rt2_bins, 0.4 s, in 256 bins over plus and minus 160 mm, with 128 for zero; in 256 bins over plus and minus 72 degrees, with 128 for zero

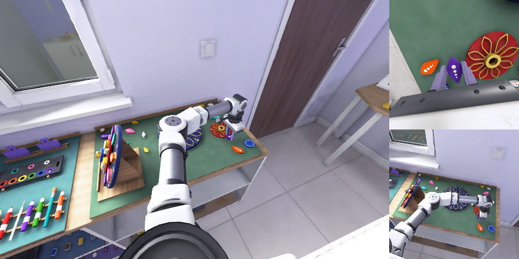R 735 -395 813, 0 0 -100, 98 18 0, 35. Base. Camera 247 -26 1441, 67 -22 -71, -31 -95 0

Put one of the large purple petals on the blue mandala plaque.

0 164 191 154 128 128 113 198 128 128 128
